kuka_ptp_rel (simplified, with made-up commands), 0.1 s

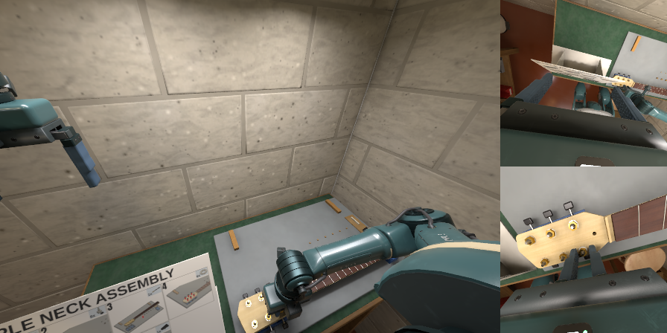R joints 44 56 -89 132 -134 79 -94, 248 -184 67, 0 2 -100, -11 -99 -2, 21. L joints 122 42 -92 99 117 -106 60, 414 184 488, 0 0 -100, 0 -100 0, 110. Torso joints 483. Base. Head -22 32. Camera 112 -34 649, 79 -32 -53, -37 -93 0

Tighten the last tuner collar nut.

R: PTP_REL {A1 1.75, A2 0.12, A3 -1.91, A4 -0.05, A5 0.33, A6 -0.84, A7 -10.95}
